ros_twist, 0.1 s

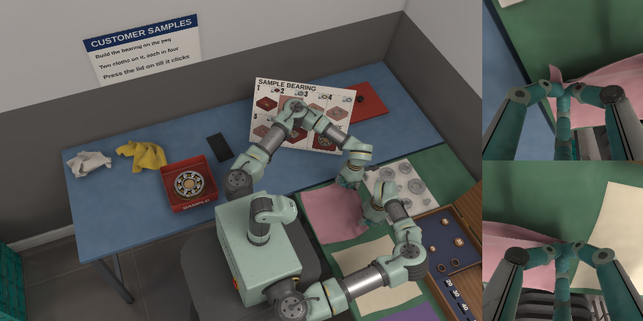R 505 22 76, -1 -1 -100, -36 -93 1, 0, tips 0 -7 144, 5 2 144, -6 2 142. L 509 198 75, -1 0 -100, 24 -97 0, 0, tips 0 11 144, 6 -3 142, -6 -2 143. Base. Camera -200 -418 1560, 20 50 -84, 93 -36 1

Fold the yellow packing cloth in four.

right_twist: {linear: {x: 0.063, y: -0.001, z: -0.051}, angular: {x: 0.00, y: 0.00, z: 0.00}}
right_gripper: {position: 0.005}
right_thumb: {thumb_x: 0.000, thumb_y: 0.000, thumb_z: 0.000}
right_index: {index_x: 0.000, index_y: 0.000, index_z: 0.000}
right_middle: {middle_x: 0.000, middle_y: 0.000, middle_z: 0.000}
left_twist: {linear: {x: 0.057, y: 0.002, z: -0.057}, angular: {x: 0.00, y: 0.00, z: 0.00}}
left_gripper: {position: 0.002}
left_thumb: {thumb_x: 0.000, thumb_y: 0.000, thumb_z: 0.000}
left_index: {index_x: 0.000, index_y: 0.000, index_z: 0.000}
left_middle: {middle_x: 0.000, middle_y: 0.000, middle_z: 0.000}
cmd_vel: {linear: {x: 0.000, y: 0.000}, angular: {z: 0.00}}
